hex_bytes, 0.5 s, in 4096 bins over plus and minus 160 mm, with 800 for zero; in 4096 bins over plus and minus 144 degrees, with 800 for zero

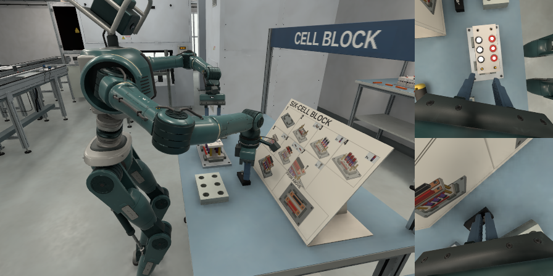R 137 451 665, 0 100 0, -27 0 -96, 8. L 23 353 947, 0 95 -31, -99 5 15, 40. Base. Camera 484, 0 42 91, 100 1 0

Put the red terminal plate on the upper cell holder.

800800800800800800FFF2898A671C7B27AE9A1BF8800800800
